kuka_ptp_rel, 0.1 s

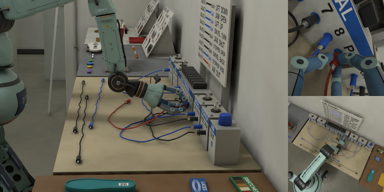R joints 14 57 104 -14 -58 65, 656 -123 835, 93 -3 -36, 16 -87 47, 8, tips 0 -14 145, 9 5 144, -10 7 145. Torso joints 280. Base. Camera 401 -1763 1344, 7 96 -28, 100 -6 2

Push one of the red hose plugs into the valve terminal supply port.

PTP_REL {A1 -0.01, A2 0.06, A3 -0.25, A4 -0.02, A5 0.19, A6 0.05}
GRIP(0.0)
SET_middle({middle_x 1.3, middle_y -0.4, middle_z -1.1})
